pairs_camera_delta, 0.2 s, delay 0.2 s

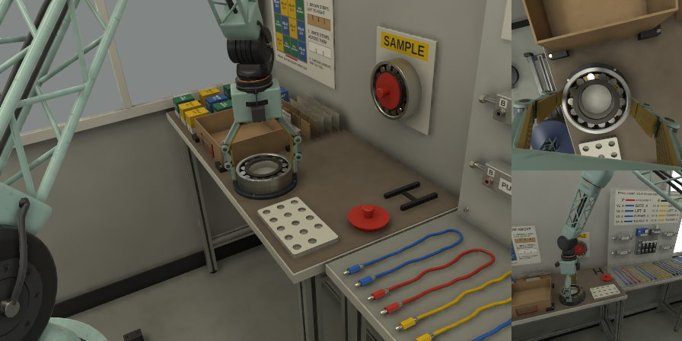R 23 0 1221, 11 86 50, 99 -13 1, 149. Camera 646, -11 -86 -50

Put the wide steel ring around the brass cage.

position x=+0 y=+0 z=-1 rotation rx=+0.1 ry=+0.0 rz=+0.0 grip=+13
